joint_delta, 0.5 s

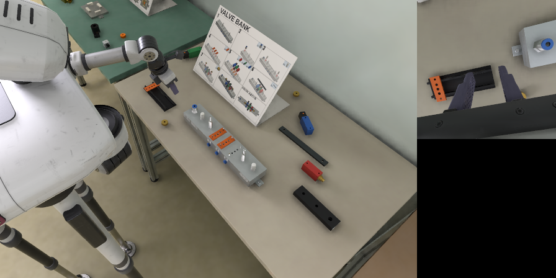R joints -105 92 82 129 91 79 -25, 587 242 101, 30 0 -95, 1 -100 0, 40. Torso joints 641. Base. Camera 180 -537 937, 36 48 -80, 80 -60 0

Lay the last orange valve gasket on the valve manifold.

R423466531391500482694500 B500500500
